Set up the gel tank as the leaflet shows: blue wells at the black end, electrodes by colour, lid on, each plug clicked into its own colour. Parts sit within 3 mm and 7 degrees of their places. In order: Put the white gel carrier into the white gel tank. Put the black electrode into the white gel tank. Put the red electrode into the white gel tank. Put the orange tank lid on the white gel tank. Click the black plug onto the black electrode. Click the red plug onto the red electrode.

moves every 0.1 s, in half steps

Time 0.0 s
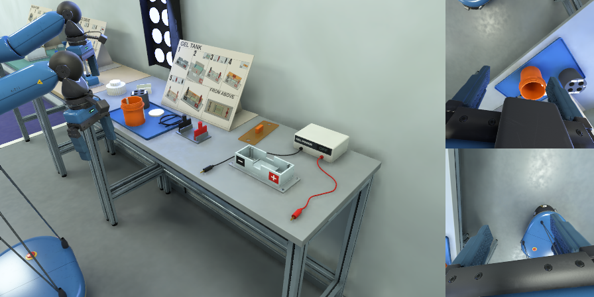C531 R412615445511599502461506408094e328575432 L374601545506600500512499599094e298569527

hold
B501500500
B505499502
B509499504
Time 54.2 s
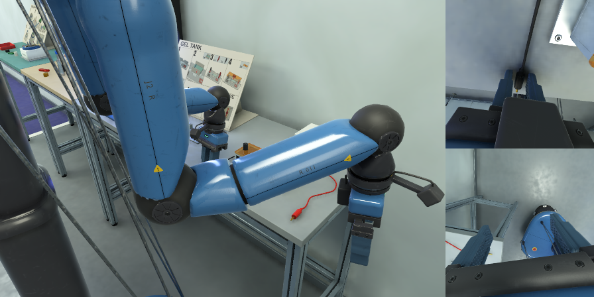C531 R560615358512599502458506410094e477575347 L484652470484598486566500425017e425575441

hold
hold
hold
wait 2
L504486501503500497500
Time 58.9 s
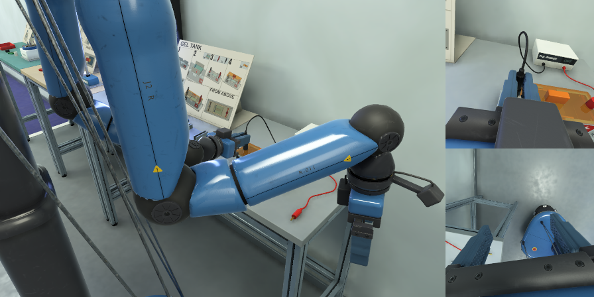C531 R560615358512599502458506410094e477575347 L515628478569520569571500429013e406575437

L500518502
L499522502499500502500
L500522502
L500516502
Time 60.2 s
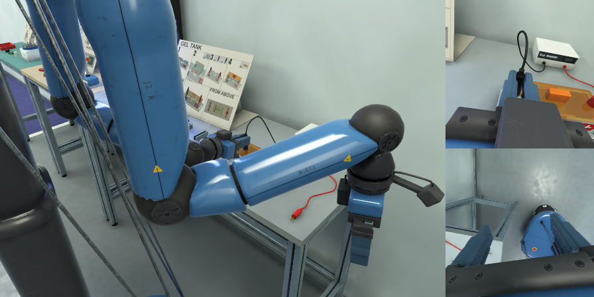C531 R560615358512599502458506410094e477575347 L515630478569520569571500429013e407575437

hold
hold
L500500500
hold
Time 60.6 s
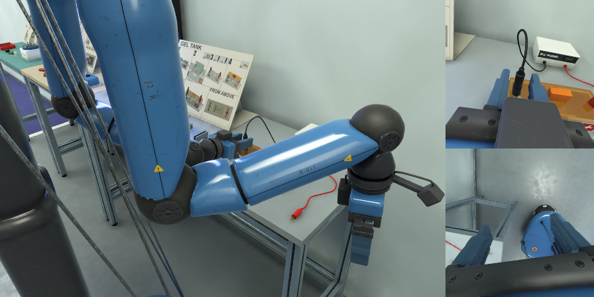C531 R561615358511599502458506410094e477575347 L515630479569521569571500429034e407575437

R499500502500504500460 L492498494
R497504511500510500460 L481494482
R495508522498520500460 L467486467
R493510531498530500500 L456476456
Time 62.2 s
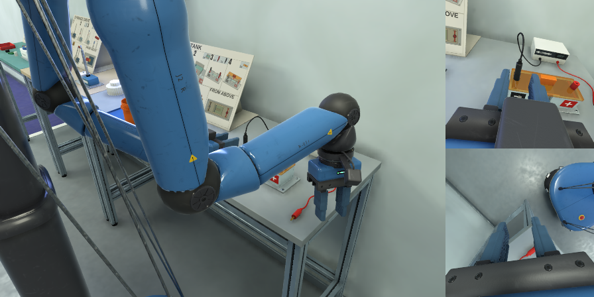C531 R555626386504599486402501480039e485575352 L504623467569521569571500429034e395573442

R491512537499536502500
R491512537498538500500
R492514539498538500500
R492514539498536500500
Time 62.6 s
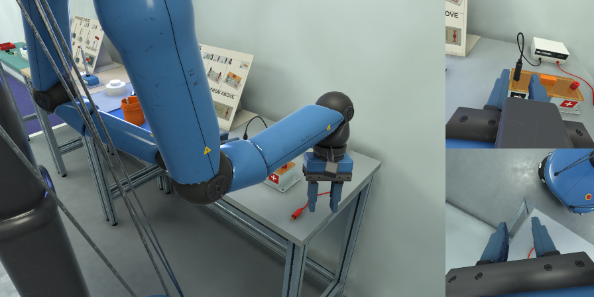C531 R553629395498599484400500509039e489574357 L504623467569521569571500429034e395573442

R490512540498536500500
R490512540499536502500
R492512539499536502500
R491514537498536500500
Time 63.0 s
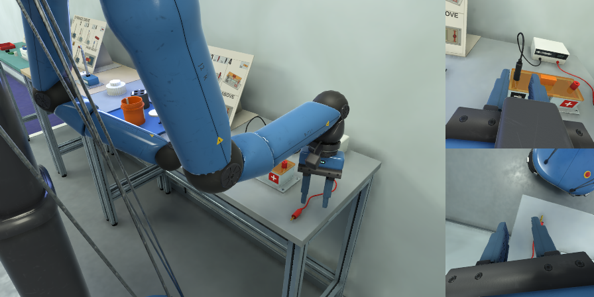C531 R551632404493598484407499536039e494572362 L504623467569521569571500429034e395573442

R491514537498536500500
R492512539498538500500
R492514539498536500500
R489518538498534500500
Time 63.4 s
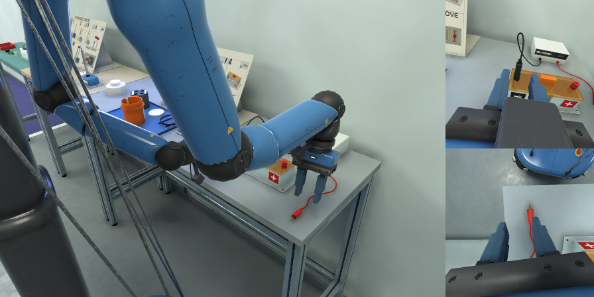C531 R549635412488598484421500561039e498570367 L504623467569521569571500429034e395573442

R490524527500528500500
R493530512500514500500
R494526501500504500500
hold
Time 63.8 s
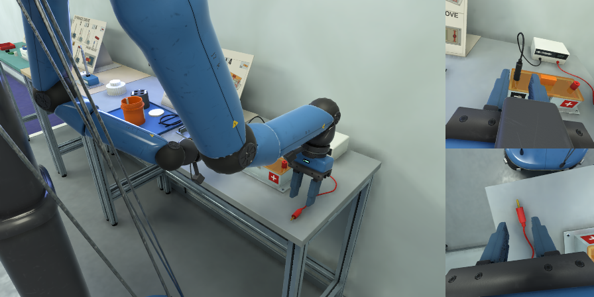C531 R547641416486598485429500571039e499569370 L504623468569521569571500429034e395573442

hold
hold
hold
R498510499500496502500
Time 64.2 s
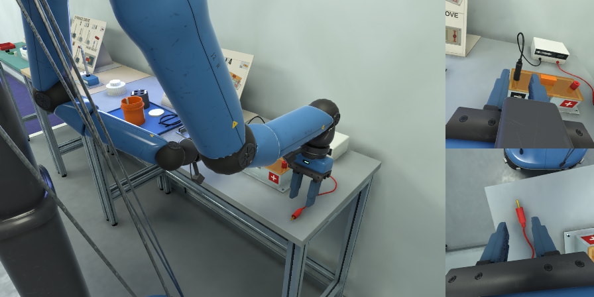C531 R547641416486598485429500571039e499570369 L504623467569521569571500429034e395573442

R496522499500490502500
R494532500500488500500
R493536498500490500500
R495534495
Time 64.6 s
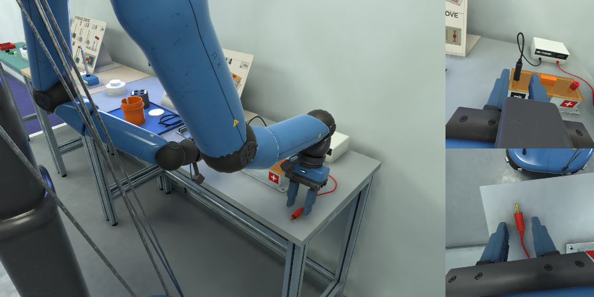C531 R546649415486598484424500565039e499569370 L504623467569521569571500429034e395573442

R497528497500498500462
R500516498
R500506498
hold
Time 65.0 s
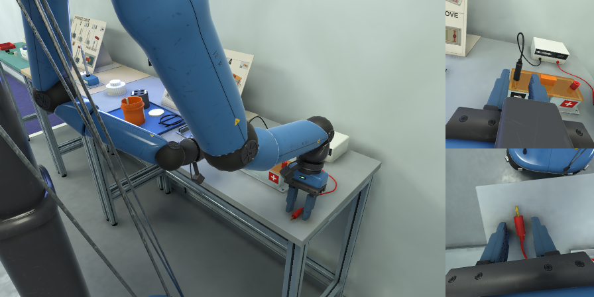C531 R545652415486598484424500565035e500569371 L504623467569521569571500429034e395573442

hold
hold
hold
hold
hold
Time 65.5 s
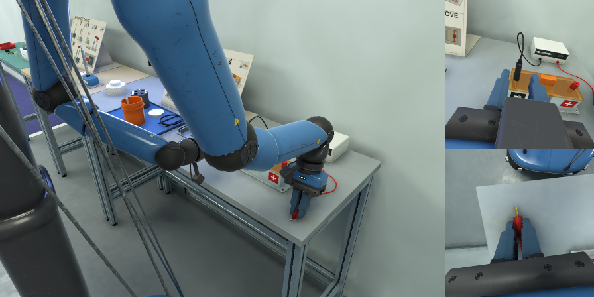C531 R545652415486598484424500565013e500569371 L504623467569521569571500429034e395573442

R499484502503500497500
R500470506509498496500
R501468512518496491500
R500472516526494487500
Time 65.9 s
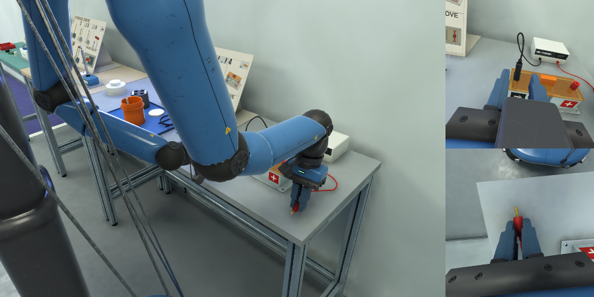C531 R545646417492599494422497563013e496571366 L504623468569521569571500429034e395573442

R499472519529494484500
R502470522531492484500
R502470524531492484500
R500470525531492484500
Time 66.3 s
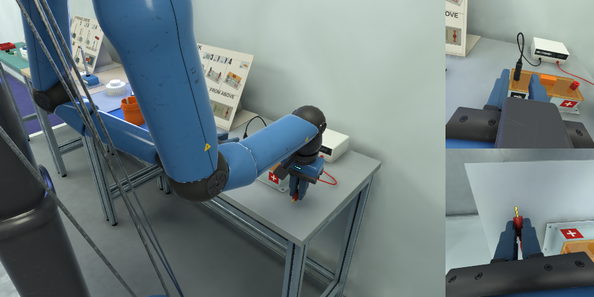C531 R546639422504598517418493557013e487574358 L504623467569521569571500429034e395573442

R500470525531492484500
R500468525531492486500
R498468525531492486500
R498470525531494484500
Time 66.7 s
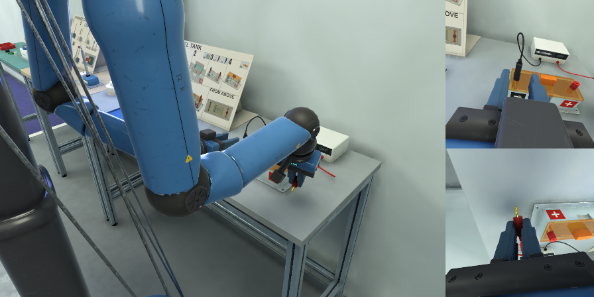C531 R545633427513591540414491550013e480575351 L504623467569521569571500429034e395573442

R499470527531494484500
R497468528531492484500
R497470528533492483500
R497472530533492483500
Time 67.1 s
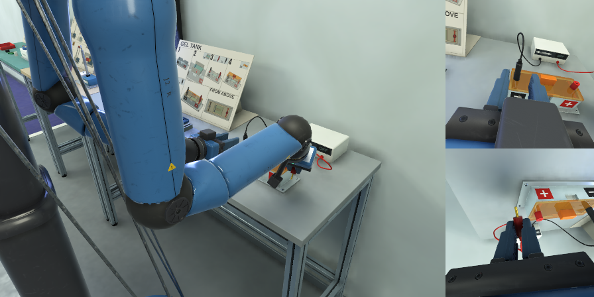C531 R545626434521576562410491542013e474575345 L504623467569521569571500429034e395573442

R496472532531492484500
R496474532531492484500
R494480533531492484500
R492482535531492484500
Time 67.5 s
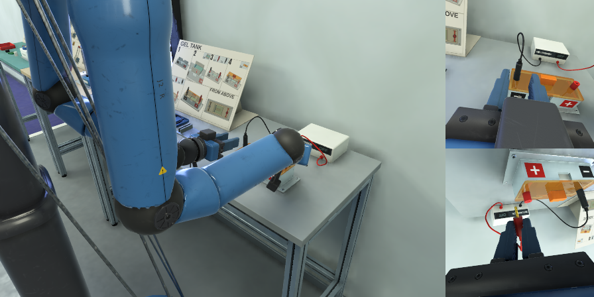C531 R544621441525556579406493535013e471575342 L504623467569521569571500429034e395573442

R492486535531492486500
R492492533531492486500
R493496531527494485500
R494500526526494487500
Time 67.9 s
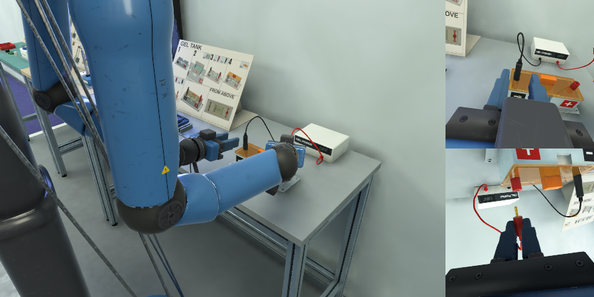C531 R542619448526535590404497529013e471575343 L504623467569521569571500429034e395573442

R496504524522494488500
R497508519520496489500
R497518513513498493500
R500524506507498496500
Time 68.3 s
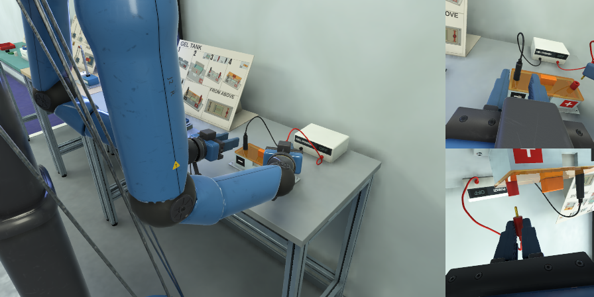C531 R542623452525522594403500526013e475575346 L504623467569521569571500429034e395573442

R498518500
hold
hold
R500498500
hold
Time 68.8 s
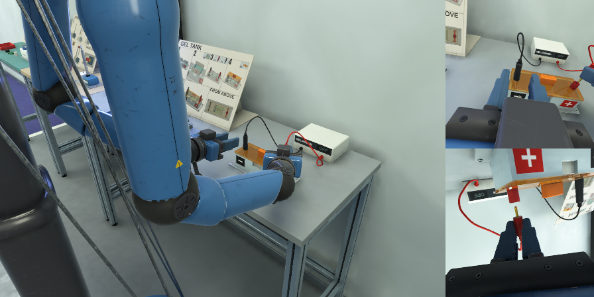C531 R542624452525521595403500525013e476575347 L504623467569521569571500429034e395573442

R500502502
R499504502502502500500
R499506502
R500506500
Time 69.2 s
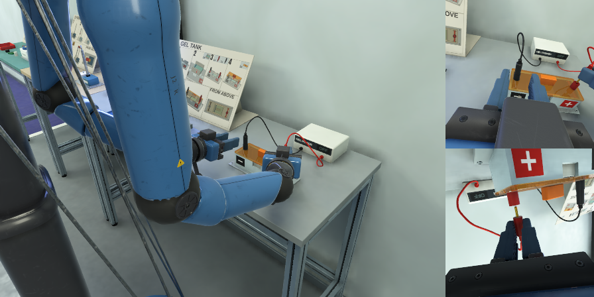C531 R542625453526520594404500526013e476575347 L504623467569521569571500429034e395573442

R500506500
R500510498
R500512500
R500512500
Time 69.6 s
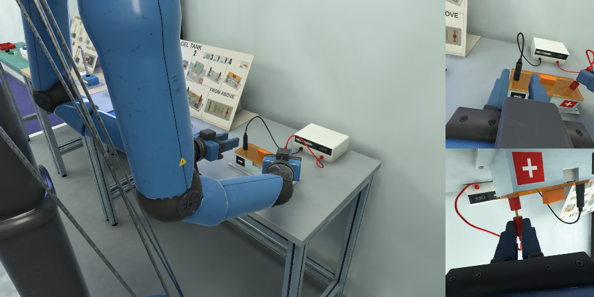C531 R542627452526520595404500526013e477575348 L504623467569521569571500429034e395573442

R500514500
R500518500
R500516500
R500518500
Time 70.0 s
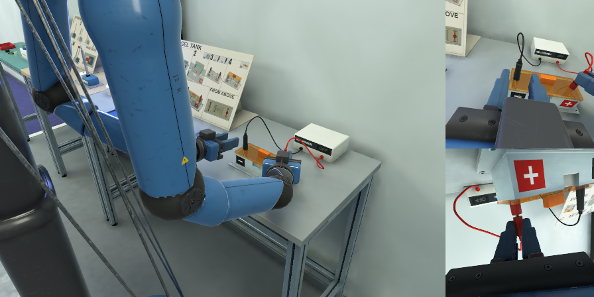C531 R542629452526519595403500526013e478575349 L504623467569521569571500429034e395572442

R500522500
R500524500 L502502501500500502500
hold
hold
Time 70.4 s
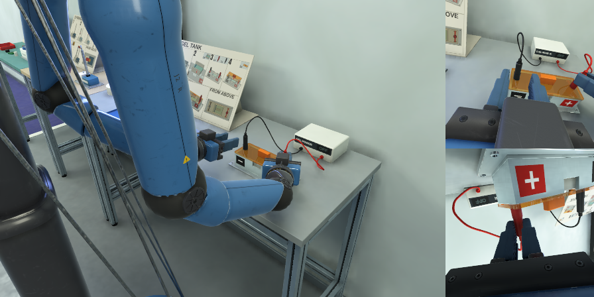C531 R542630452526518595403500526013e479575350 L504623467569521569571500429034e395573442

R500510500
R500506500
R500504500
hold
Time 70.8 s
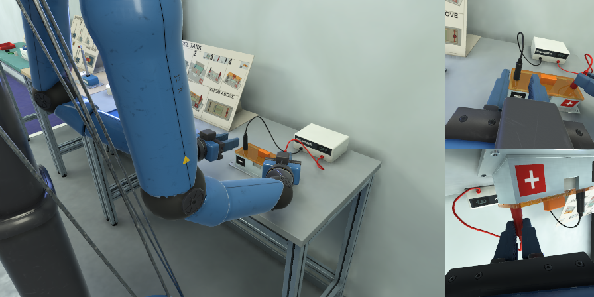C531 R542630452526520595404500526013e479575349 L504623467569521569571500429034e395573442

hold
R500504500498500500521
hold
hold
hold
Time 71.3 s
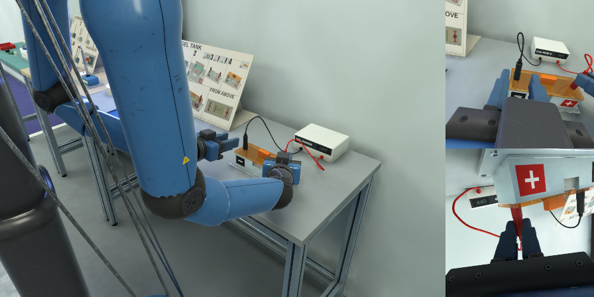C531 R542630452526520595404500526013e479575349 L504623467569521569571500429034e395573442

hold
hold
R498500499
R494496485
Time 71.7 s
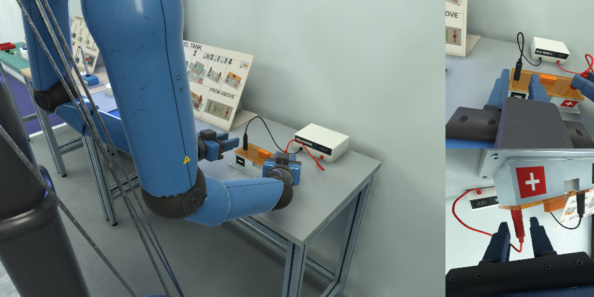C531 R542630452526520594404500526034e478575349 L504623467569521569571500429034e395573442

R492492469
R488484452
R484476436
R481468435
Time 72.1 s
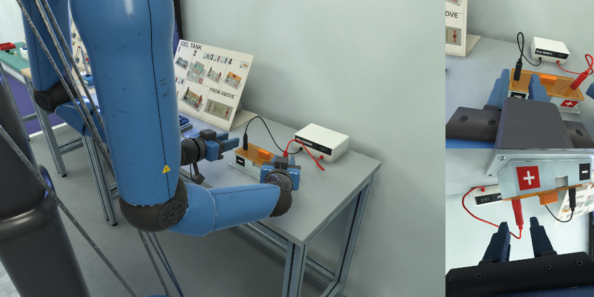C531 R539627442526521594403500526034e470575342 L504623467569521569571500429034e395573442

R483464440
R489472455
R493482471
R497492486 L500500502
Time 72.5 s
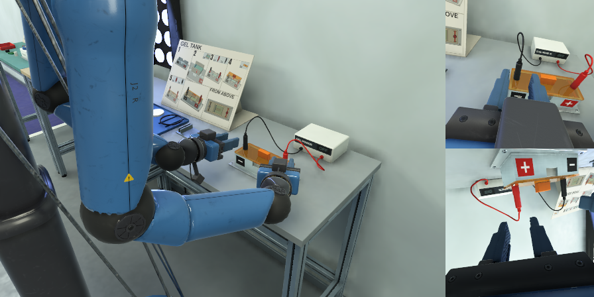C531 R536621431526521594404500526034e461574337 L504623467569521569571500429034e395573442

hold
hold
hold
hold
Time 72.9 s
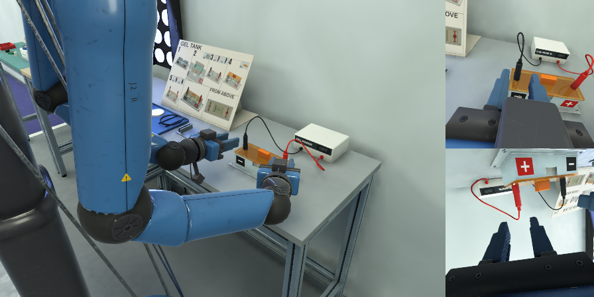C531 R536621431526520594404500526034e460573337 L504623468569521569571500429034e395573442

hold
hold
hold
hold
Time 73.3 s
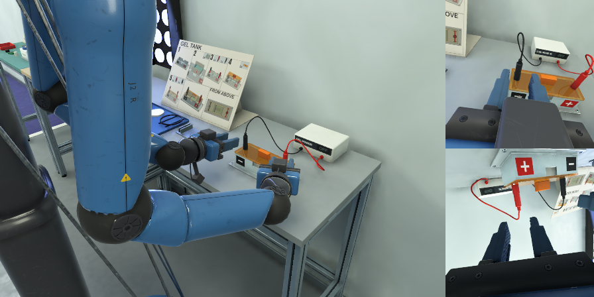C531 R536621431526520594404500526034e460573337 L504623468569521569571500429034e395573442

hold
hold
hold
hold
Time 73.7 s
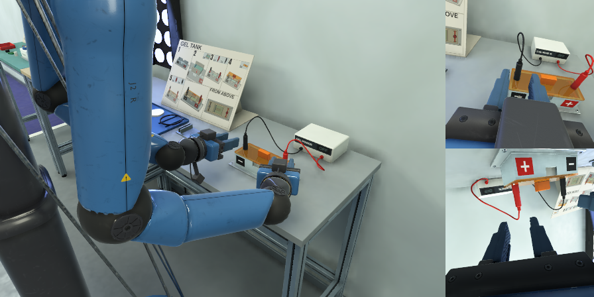C531 R536621431526520594404500526034e460573337 L504623468569521569571500429034e395573442

done
